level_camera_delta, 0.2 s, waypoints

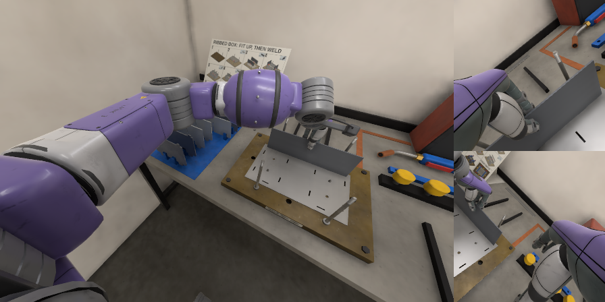R 415 180 119, 0 100 0, 24 0 97, 72, tips 15 -12 123, 16 105 124, 6 44 74, -10 40 66. L 269 334 358, 9 100 3, -67 8 -74, 0, tips 16 -38 124, 22 -54 126, 4 -51 125, -12 -48 122. Base. Camera 431, 0 71 70, 100 0 0

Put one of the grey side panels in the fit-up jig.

R500500500500500500499t500501500i500500500m500500500r500500500 L500500499500500500502t500501500i499498500m500498500r500497500 B500500500
